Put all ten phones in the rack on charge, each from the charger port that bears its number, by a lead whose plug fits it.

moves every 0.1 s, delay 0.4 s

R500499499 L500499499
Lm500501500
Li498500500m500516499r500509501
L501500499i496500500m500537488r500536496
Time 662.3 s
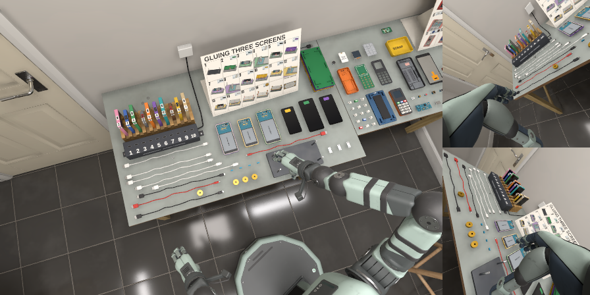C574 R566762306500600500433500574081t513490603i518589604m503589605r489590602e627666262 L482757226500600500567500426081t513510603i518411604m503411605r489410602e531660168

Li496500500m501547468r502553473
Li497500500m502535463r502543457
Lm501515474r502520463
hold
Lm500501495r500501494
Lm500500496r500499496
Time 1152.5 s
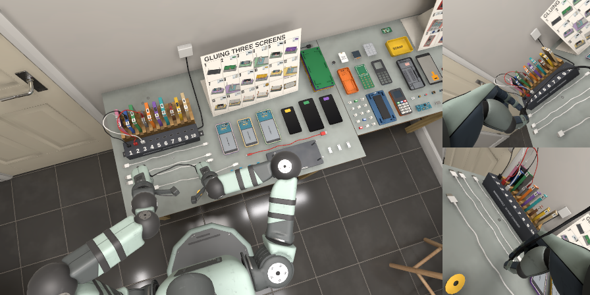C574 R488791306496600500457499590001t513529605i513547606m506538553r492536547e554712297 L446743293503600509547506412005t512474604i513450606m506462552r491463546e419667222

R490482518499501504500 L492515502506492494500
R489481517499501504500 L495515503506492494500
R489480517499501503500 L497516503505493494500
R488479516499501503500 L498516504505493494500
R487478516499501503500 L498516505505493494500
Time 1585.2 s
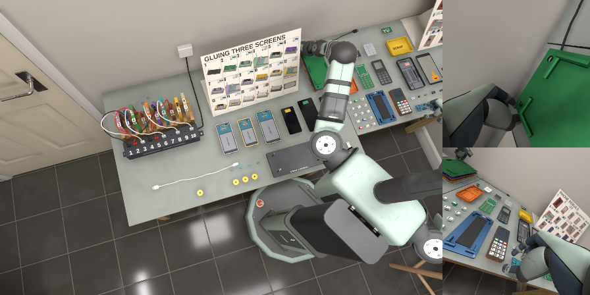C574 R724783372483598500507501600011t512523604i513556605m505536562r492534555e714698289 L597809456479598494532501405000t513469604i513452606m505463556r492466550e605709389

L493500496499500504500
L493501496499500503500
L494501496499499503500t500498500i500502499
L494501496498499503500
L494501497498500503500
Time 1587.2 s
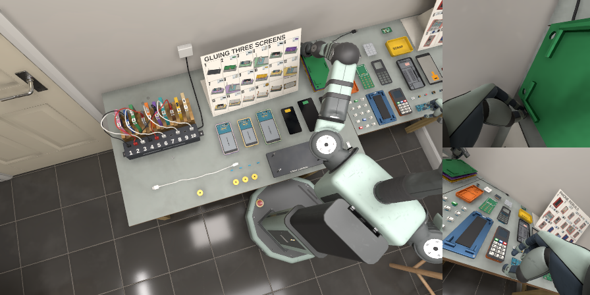C574 R724783372483598500507501600011t512523604i513556605m505536562r492534555e714698289 L591809454469594490532501405000t513466604i514455606m505464561r492466554e607710389

Lt500499500i500501500
L499496498t500502500i500498500
L500492498t500501500i500500499
L500487497t500504500i500497500
L501482496500500499500t500501500i500498500
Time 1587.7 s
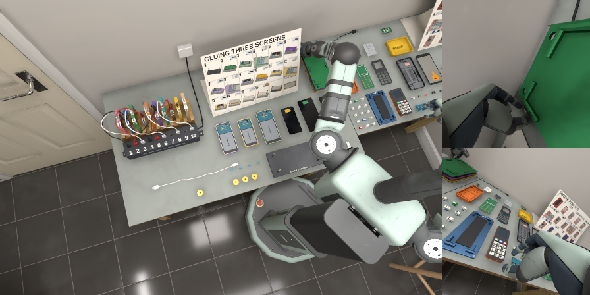C574 R724783372483598500507501600011t512523604i513556605m505536562r492534555e714698289 L591809453469594490532501405009t513476604i513445605m505464563r492466556e607710389

L502480494500500498500t500503500i500496500
L503480492500500498500i500497500
L503483492500500498500t500504500i500497500
L503487493t500506500i499494500
L502492495t500506500
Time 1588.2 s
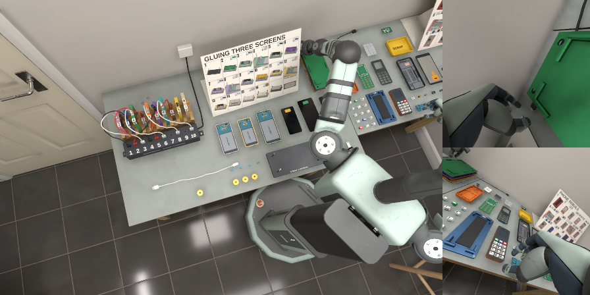C574 R724783372483598500507501600011t512523604i513556605m505536562r492534555e714698289 L592802452470595490532500405013t512479604i513442605m505464563r492466556e606704387

Li500496500
hold
hold
hold
Lt501502500i500498500
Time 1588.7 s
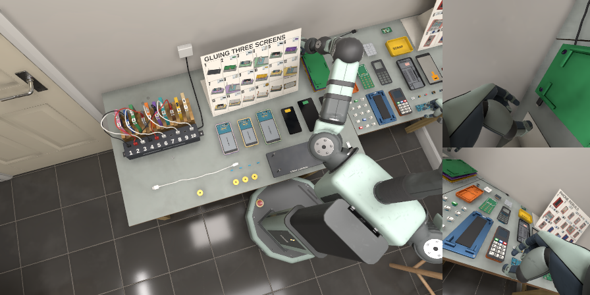C574 R724783372483598500507501600011t512523604i513556605m505536562r492534555e714698289 L593797450472595490532500405024t512486604i512435605m505464563r492466556e604698385

Lt500507501i499492501
Lt500515501i500484501
Lt500520499i500481499
Lt501517498i501486497
Lt500510498
Lt500504499
hold
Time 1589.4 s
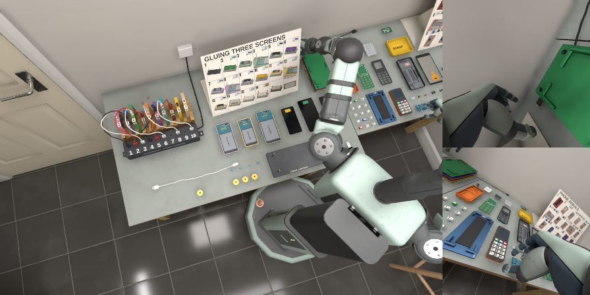C574 R724783372483598500507501600011t512523604i513556605m505536562r492534555e714698289 L593797450472595490532500405047t512501605i512418606m505464563r492466556e604699385

Li500499500
L500499499501500499500t500499500
L500500500t500499500i499500500
L500501500501501498500t500497501i500504500
L501502501501501497500t500494501i500505499
L500503502501501496500t500492499i500507495
L500504503502501496500t500490494i500505494
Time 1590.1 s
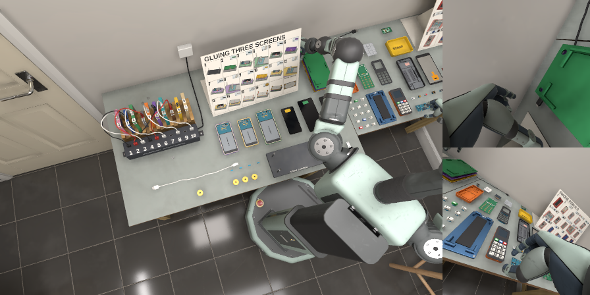C574 R724783372483598500507501600011t512523604i513556605m505536562r492534555e714698289 L593797450472596490532500405058t513510603i513414605m505464563r492466556e604698385

L501504502502501495500t500490488i500506491
L501504502502501495500t500490488i500507490
L501504502502501496500t500490492i500509493
L500503502502501496500t501490496i501509496
L501503501t501490498i501510499
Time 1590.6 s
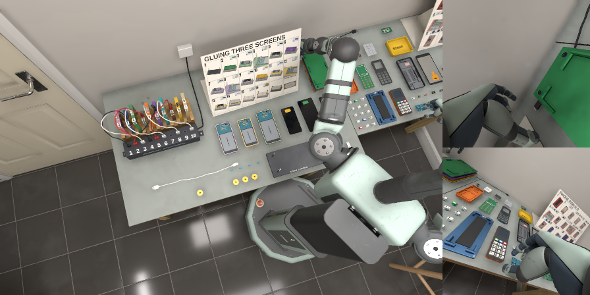C574 R724783372483598500507501600011t512523604i513556605m505536562r492534555e714698289 L593799452478597493531500405042t513498601i513424600m505464563r492466556e600699386

L500502501501501498500t501490499i501505500
L501501500i501505500
L500500499500500499500t500499501i500501500
Lt499504500i500503499m500500498r500500498
Lt500504500i500501500m500500499r500500499
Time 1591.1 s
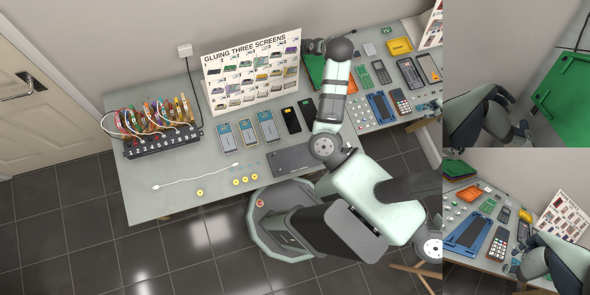C574 R724783372483598500507501600011t512523604i513556605m505536562r492534555e714698289 L594802453484599496529500404019t514483590i514439591m505464563r492466556e598701387

Lt500499499i500503500m499500500r500500501
Lt500500499i500501500m500500501r500500501
Lt500501500
L500500499t500498500i500501500
L500502499t500498500
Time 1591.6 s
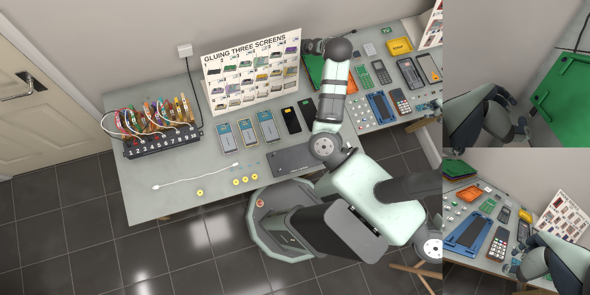C574 R724783372483598500507501600011t512523604i513556605m505536562r492534555e714698289 L594802454485599496529500404014t514480590i514443591m505464562r492466555e597701387

L500505499t501496499i501504499m500500498r500500498
L500505500500500501500t500498500i500500501m499500500r500499500
L500505500i500501500m499500500r500499500
L500504500t500500501i499498501m500500501r500500501
L500505499i500499500
L500505499i500499500
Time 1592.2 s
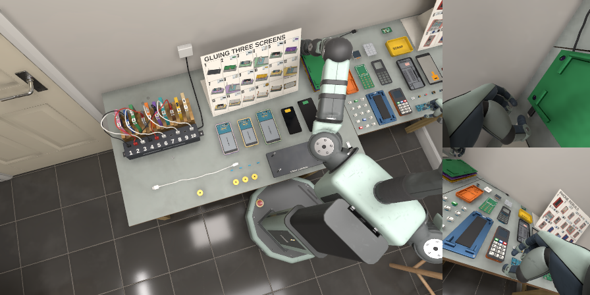C574 R724783372483598500507501600011t512523604i513556605m505536562r492534555e714698289 L594804454485599496529500404011t514478590i515445591m505464561r492466555e598702387

L500505500500500501500
L500504500
L500504500
L500505499
L500505499
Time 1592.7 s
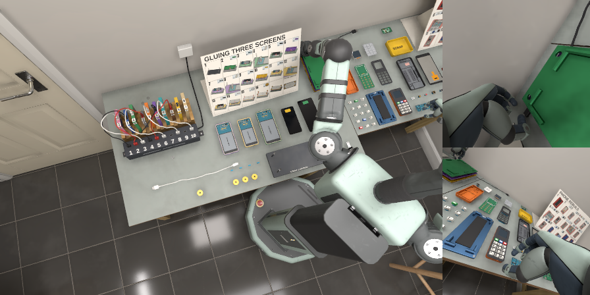C574 R724783372483598500507501600011t512523604i513556605m505536562r492534555e714698289 L594807454484599496529500404011t514478591i514444592m505464562r492466556e599705388

L500504499
L500504498
L500504498
L500504499
L500505499
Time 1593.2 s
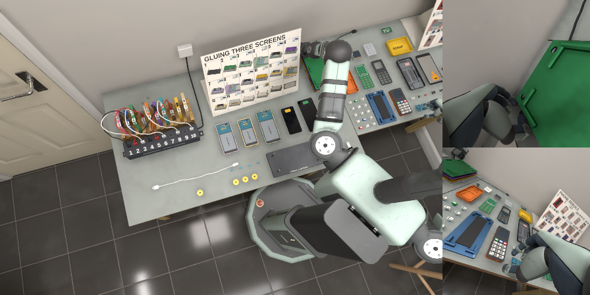C574 R724783372483598500507501600011t512523604i513556605m505536562r492534555e714698289 L594810455484599495529500404011t514478591i514444592m505464562r492466556e600708389

L500505498
L500504498
L500498498
hold
hold
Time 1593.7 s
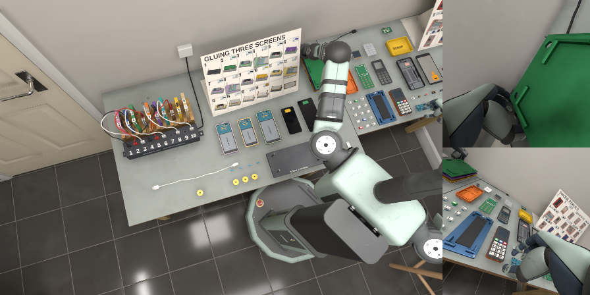C574 R724783372483598501507501600011t512523604i513556605m505536562r492534555e714698289 L594813455484599496529501404011t514478590i515444591m505464562r492466556e601710390

L500499499
hold
hold
L500499498
L500500497
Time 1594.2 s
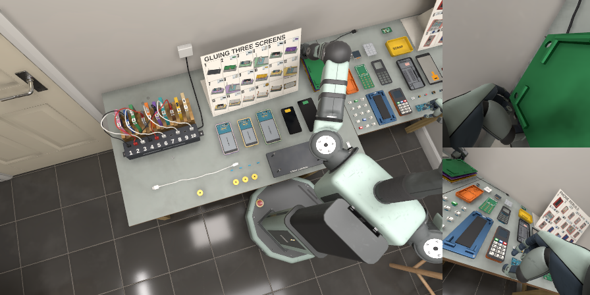C574 R724783372483598500507501600011t512523604i513556605m505536562r492534555e714698289 L594813455484599495529500404011t514478591i515444591m505464562r492466556e601710390

hold
L500500497
hold
L500500498
Lt500497500i500503500
Lt500495500i500505500
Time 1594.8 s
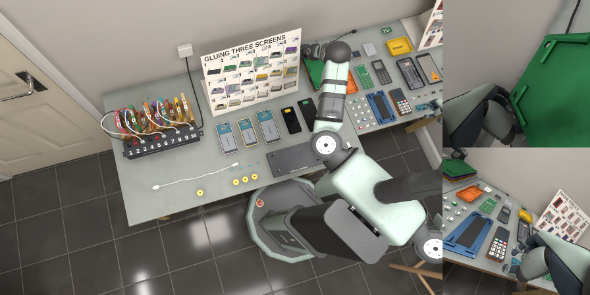C574 R724783372483598501507501600011t512523604i513556605m505536562r492534555e714698289 L595813455484599496529501404012t514478591i514443591m505464562r492466556e601710390

hold
Li500504501
Li500504501
Lt500499500i500504501
L500501498t500498500i500505500
Li501505500
Lt500501500i500501500
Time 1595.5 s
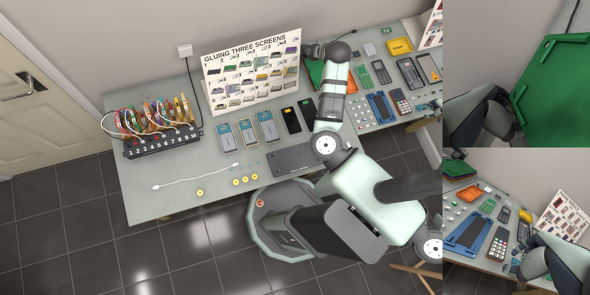C574 R724783372483598501507501600011t512523604i513556605m505536562r492534555e714698289 L595813455484599496529501404004t514473591i515448592m505464562r492466556e601710390

Lt501499499i501502499m500500499r500500499
Lt501497498i501503498m500500497r500500497
L500499499
L500496499t500496498i500504499m500500497
L500493498t500497499m500500497r500500498
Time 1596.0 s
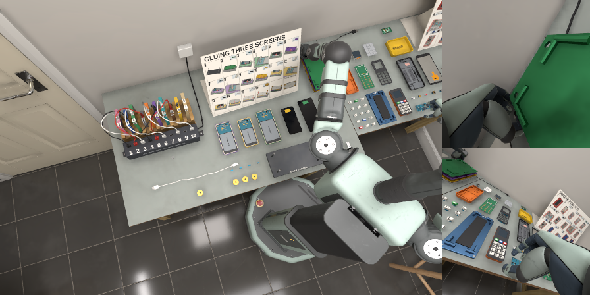C574 R724783372483598501507501600011t512523604i513556605m505536562r492534555e714698289 L594813455484599496529501404003t514472591i515451591m505464562r492466555e601710390

L500491497i500503499r500500498
L500489498t500498499i500502499m500500498r500500498
L500488499r500499499
L500488500
L501488501m500500501
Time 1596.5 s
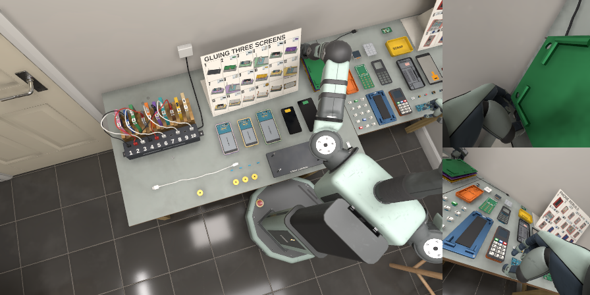C574 R724783372483598500507501600011t512523604i513556605m505536562r492534555e714698289 L595812454484599495529500404001t515472590i515452591m505463558r492466552e600709390

L501488500
L501487500
L501487500
L500490499
L500495499
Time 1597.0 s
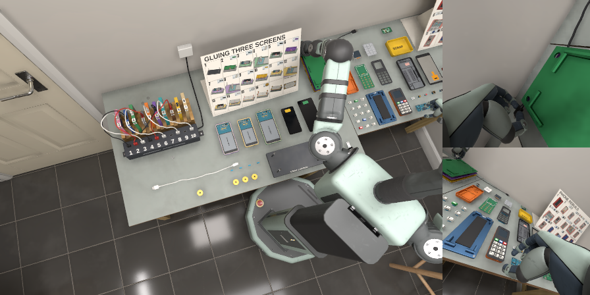C574 R724783372483598500507501600011t512523604i513556605m505536562r492534555e714698289 L595806455484599495529500404001t514472590i515451592m505464557r492465550e600705388

hold
hold
hold
hold
L500494498
L502489499500499501500
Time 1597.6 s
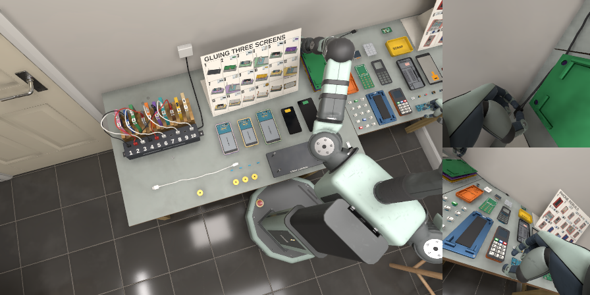C574 R724783372483598500507501600011t512523604i513556605m505536562r492534555e714698289 L595802455484599495529500404001t514472590i515451592m505464557r492465550e599702387

L503483499500498501500
L505479499500497501500
L506475499500497501500
L506472499499496501500
L505471499499496501500
L505471500500496501500
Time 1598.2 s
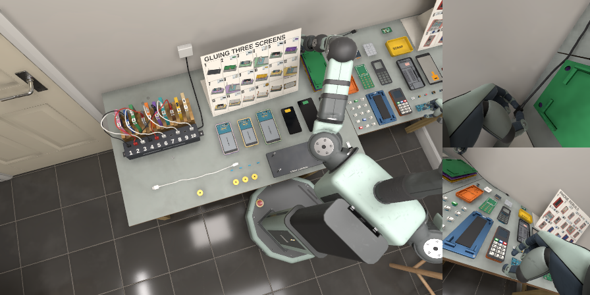C574 R724783372483598500507501600011t512523604i513556605m505536562r492534555e714698289 L596798455483598495531500405001t514472590i515451592m505464557r492465550e600700386

L505472500500497501500
L506473500500497501500
L505475499499497501500
L505477499499497501500
L503482499500497500500
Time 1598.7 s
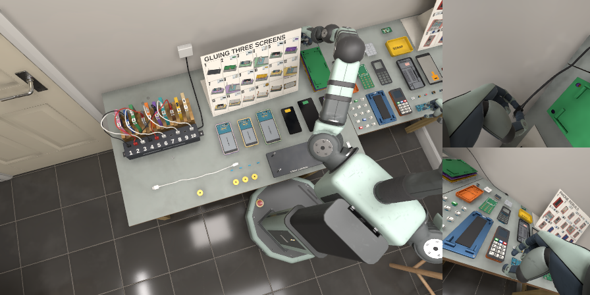C574 R724783372483598500507501600011t512523604i513556605m505536562r492534555e714698289 L599784456482598493537500407001t514472590i515451592m505464557r492465550e602693383

L503486500
L501492499500499500500
hold
hold
hold
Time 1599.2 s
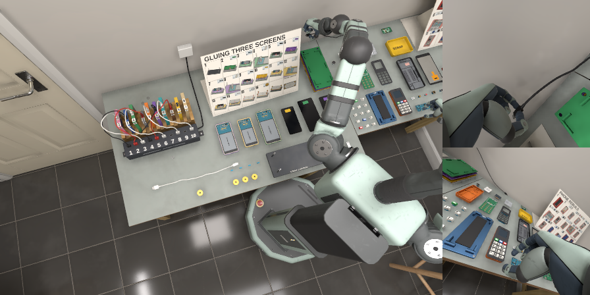C574 R724783372483598500507501600011t512523604i513556605m505536562r492534555e714698289 L601773456481598492542500409001t514472590i515451592m505464557r492465550e605689379

Lt500499500
hold
L500499499
hold
hold
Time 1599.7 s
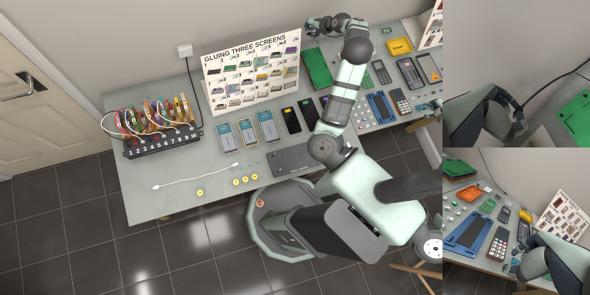C574 R724783372483598500507501600011t512523604i513556605m505536562r492534555e714698289 L602772456481598491542500409001t514472590i515451592m505464557r492465550e606689379

hold
L501494498
L503489499501499500500
L504483499501498500500
L505479499500498500500
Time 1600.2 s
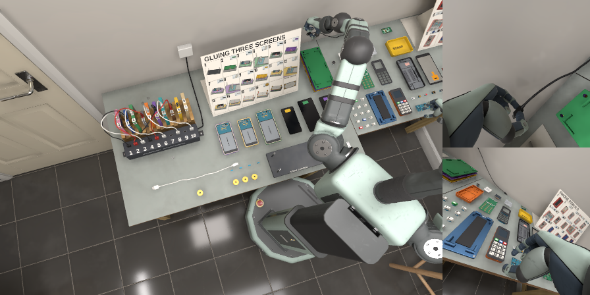C574 R724783372483598500507501600011t512523604i513556605m505536562r492534555e714698289 L602772457481598491542500409002t514472590i515451591m505464557r492465550e606689379

L506475500500498500500
L506473500500497500500
L506471500500497500500
L506471499500497500500
L506470499500497500500
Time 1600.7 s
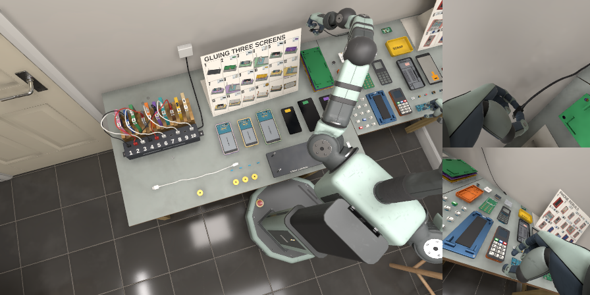C574 R724783372483598500507501600011t512523604i513556605m505536562r492534555e714698289 L603765457481598491544500410002t514472590i515451591m505464557r492465550e607687377

L506471498500497500500
L505471498500497500500
L504471499500497500500
L504471499500497501500
L503472498500498501500
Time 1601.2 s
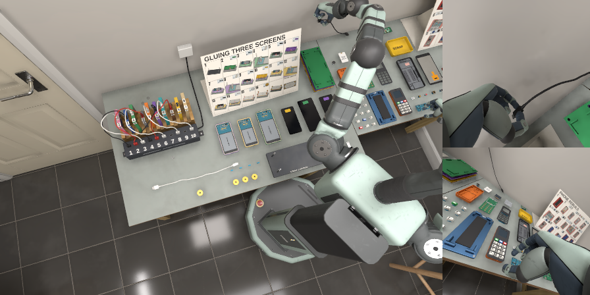C574 R724783372483598500507501600011t512523604i513556605m505536562r492534555e714698289 L607749457482598490549500413002t514472590i515451591m505464557r492465550e612684374

L503472499500498500500
L502471499500498500500
L502471498500498500500
L502471497500498500500
L502473497500498500500
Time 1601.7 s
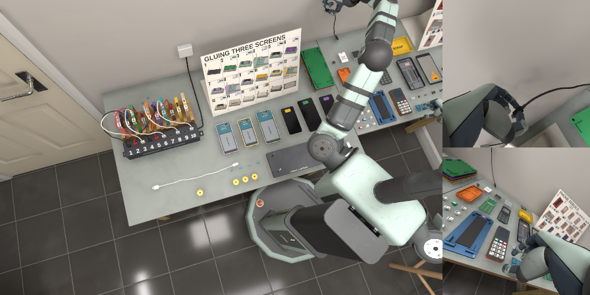C574 R724783372483598500507501600011t512523604i513556605m505536562r492534555e714698289 L609737458482598489553500415002t514472590i515451591m505464557r492465550e616684372

L502476497500498500500
L501481497t500498499i500502499
L500486497
L499492497501499500500
Lt501498499
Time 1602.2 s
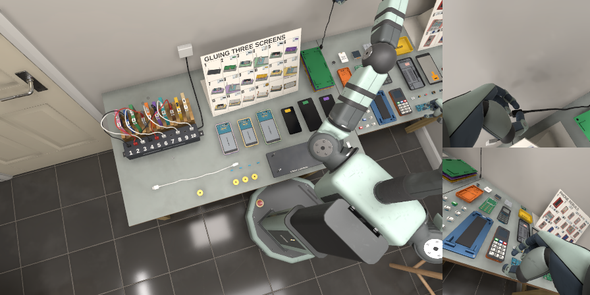C574 R724783372483598501507501600011t512523604i513556605m505536562r492534555e714698289 L610722458483598488556500417001t514472590i515452591m505464557r492465550e620687372

hold
hold
hold
hold
L499500496
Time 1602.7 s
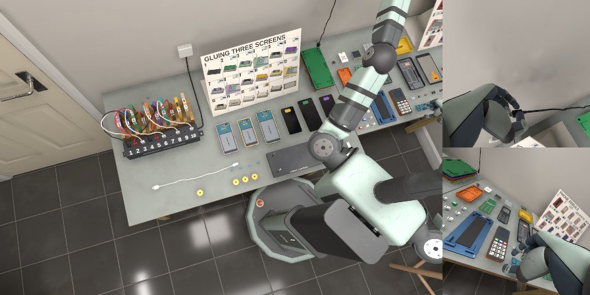C574 R724783372483598500507501600011t512523604i513556605m505536562r492534555e714698289 L610718457483598488557500418001t515472590i515452591m505464557r492465550e622688372

hold
hold
hold
hold
hold
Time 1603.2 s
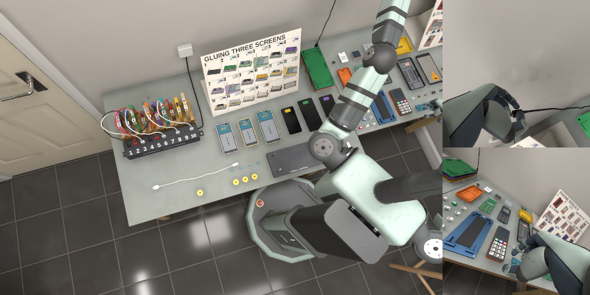C574 R724783372483598500507501600011t512523604i513556605m505536562r492534555e714698289 L610718457483598488557500418001t515472590i515452591m505464557r492465550e621688372

hold
hold
R500497498 L499496498
R500490498e501494501 L499490498e501497504
R500481499e501485502 L500482497e501487503
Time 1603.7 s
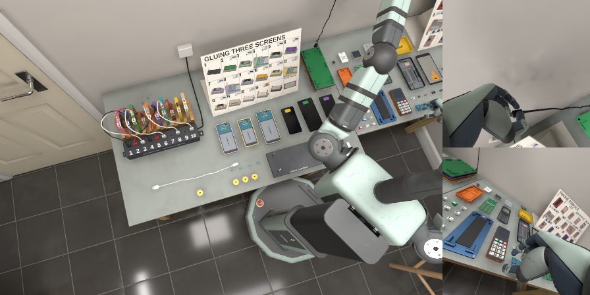C574 R724783372483598500507501600011t512523604i513556605m505536562r492534555e714698289 L610718457483598488557500418001t515472590i515452591m505464557r492465550e621687372

R499474499e500479502 L500475497e501481502
R499473498e500479501 L499472497e501482503
R500474498e500479500 L499473497e501483503
R500477498e501481501 L500477498e501482503
R500478498e501481502 L500478498e501482502
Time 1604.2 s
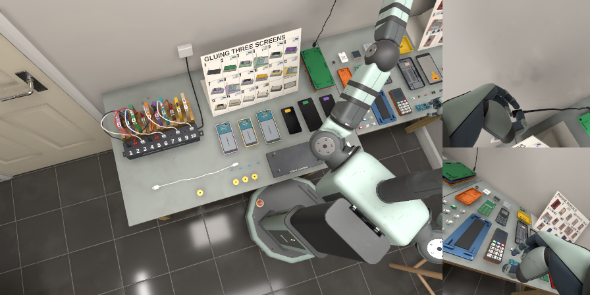C574 R724776372483598501507501600011t512523604i513556605m505536562r492534555e713691289 L610711457483598488557500418001t515472590i515452591m505464557r492465550e621682372

R500480499e501483502 L500480498e501481502
R500486499e502487503 L500486497e501482501
R499494498 L500494497
hold
hold
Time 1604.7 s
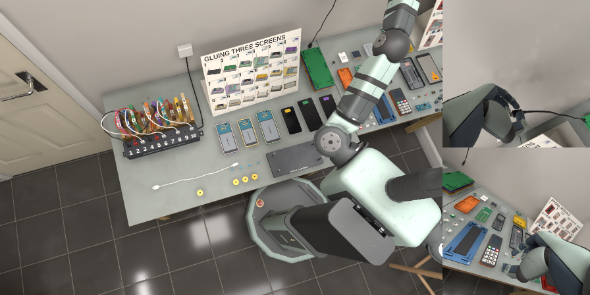C574 R724765372483598500507501600011t512523604i513556605m505536562r492534555e713682289 L610700457483598488557500418001t515472590i515452591m505464557r492465550e621673373

hold
hold
hold
R500499498
hold
